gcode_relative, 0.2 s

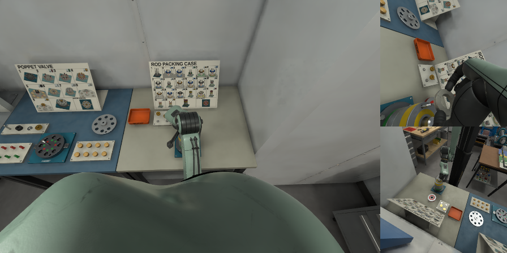R 410 321 208, 29 -5 -95, 27 96 3, 28, tips 22 24 129, 23 88 131, 8 54 75, -14 52 67. Base. Head 34 58. Camera 87 38 878, 44 30 -85, 56 -83 0

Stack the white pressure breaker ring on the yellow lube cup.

G91 G1 X6.2 Y-22.7 Z-12.3 A-0.3 B-1.5 C-5.3 S12.8
